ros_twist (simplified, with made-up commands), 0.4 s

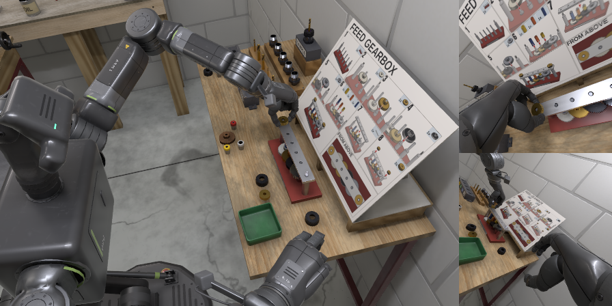R 517 -189 166, 37 34 -86, 64 58 50, 51, tips 15 14 124, 23 79 126, 6 79 125, -10 40 66, -21 39 59. L 590 248 107, 0 0 -100, -96 -28 0, 11, tips 18 -29 124, 18 -66 126, 7 -45 63, -10 -43 56, -22 -42 51. Base. Camera 404 -448 782, 2 67 -74, 98 -14 -10

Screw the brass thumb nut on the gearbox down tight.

right_twist: {linear: {x: 0.000, y: 0.000, z: 0.000}, angular: {x: 0.00, y: 0.00, z: 0.00}}
right_gripper: {position: 0.051}
right_thumb: {thumb_x: 0.000, thumb_y: 0.000, thumb_z: 0.000}
right_index: {index_x: 0.000, index_y: 0.000, index_z: 0.000}
right_middle: {middle_x: 0.000, middle_y: 0.000, middle_z: 0.000}
right_ring: {ring_x: 0.000, ring_y: 0.000, ring_z: 0.000}
right_little: {little_x: 0.000, little_y: 0.000, little_z: 0.000}
left_twist: {linear: {x: 0.000, y: 0.001, z: 0.002}, angular: {x: 0.01, y: 0.01, z: -0.20}}
left_gripper: {position: 0.000}
left_thumb: {thumb_x: 0.000, thumb_y: 0.000, thumb_z: 0.000}
left_index: {index_x: 0.000, index_y: 0.000, index_z: 0.000}
left_middle: {middle_x: 0.000, middle_y: 0.000, middle_z: 0.000}
left_ring: {ring_x: 0.000, ring_y: 0.000, ring_z: 0.000}
left_little: {little_x: 0.000, little_y: 0.000, little_z: 0.000}
cmd_vel: {linear: {x: 0.000, y: 0.000}, angular: {z: 0.000}}
